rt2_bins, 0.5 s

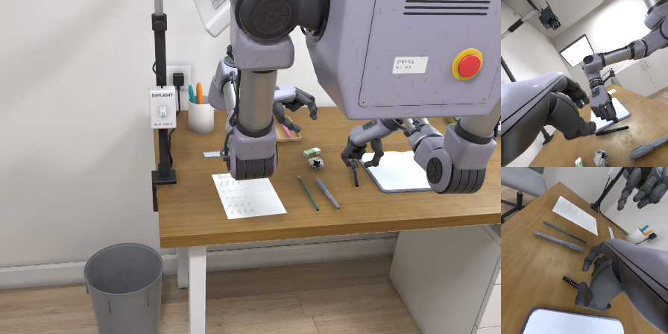R 405 -150 787, 0 0 -100, 26 97 0, 11, tips 16 28 108, 22 65 110, 5 44 75, -11 40 66, -27 38 60. L 441 7 912, -10 -67 -73, -4 74 -67, 36, tips 15 -21 124, 23 -72 125, 5 -72 125, -11 -40 66, -27 -38 60. Base. Camera -743 399 1479, 85 -18 -50, -18 -98 5

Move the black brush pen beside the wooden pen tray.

0 131 129 108 128 128 128 226 128 128 128 128 128 128 128 128 128 128 128 128 128 128 128 128 128 128 128 128 128 159 128 128 128 128 128 128 128 128 128 128 128 128 128 128 128 128 128 128
